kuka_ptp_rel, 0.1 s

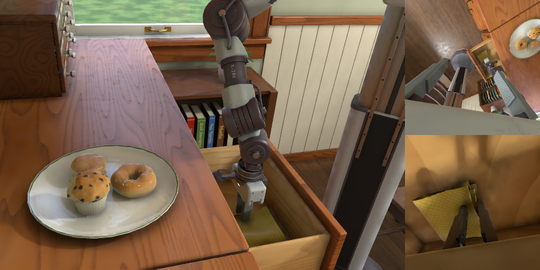R joints 40 36 -99 73 -38 -26 -17, 349 -261 703, 0 0 -100, -70 -71 0, 22. L joints 133 -9 -116 68 -77 51 163, 514 -47 1353, 0 0 -100, 0 -100 0, 104. Torso joints 908. Camera 1045 -46 1369, -77 -39 -51, -48 87 6

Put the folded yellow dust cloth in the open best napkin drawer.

R: PTP_REL {A1 -0.13, A2 0.62, A3 -0.06, A4 0.76, A5 0.19, A6 -0.23, A7 -0.02}
R: GRIP(23.8)
